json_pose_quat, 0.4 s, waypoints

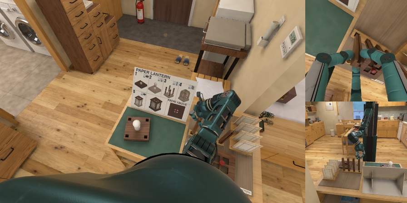R 541 -61 208, 0 0 -100, 6 -100 0, 19, tips 0 -15 151, 16 9 152, -17 10 153. Base. Camera 96 28 946, 52 22 -83, 39 -92 0
{"arm": {"position": [0.541, -0.061, 0.208], "rotation": [0.001, 1.000, 0.029, 0.001], "gripper": 0.019, "thumb": [0.000, -0.015, 0.151], "index": [0.016, 0.009, 0.152], "middle": [-0.017, 0.010, 0.153]}, "base": [0.000, 0.000, 0.000]}

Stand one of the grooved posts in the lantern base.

{"arm": {"position": [0.474, 0.072, 0.227], "rotation": [-0.012, 0.998, 0.060, 0.002], "gripper": 0.004, "index": [0.011, 0.007, 0.150], "middle": [-0.012, 0.007, 0.150]}}
